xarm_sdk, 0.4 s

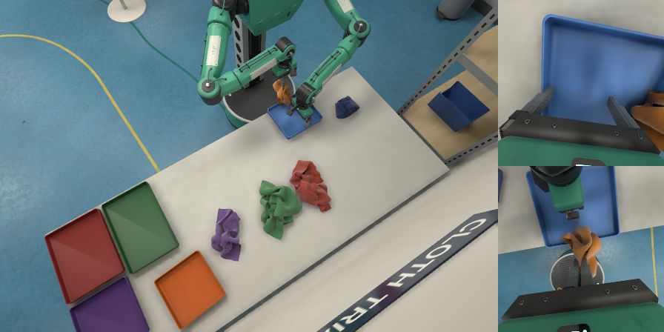R 418 -134 907, 14 0 -99, 0 -100 0, 2. L 578 -134 799, 4 0 -100, -100 0 -4, 107. Base. Camera 1061 -718 2015, -31 17 -94, 53 85 -1
right.set_servo_cartesian([418.2, -133.7, 907.2, 179.9, -8.3, 0.0])
right.set_gripper_position(16)
left.set_servo_cartesian([577.6, -133.6, 798.8, -177.7, -0.1, -89.9])
left.set_gripper_position(827)
base.move(0.0, 0.0, 0.0)

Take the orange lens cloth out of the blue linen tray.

right.set_servo_cartesian([425.8, -134.4, 907.3, 180.0, -8.3, 0.0])
right.set_gripper_position(8)
left.set_servo_cartesian([591.1, -131.4, 783.9, -174.6, 0.1, -89.8])
left.set_gripper_position(834)
base.move(0.2, 0.0, 0.0)
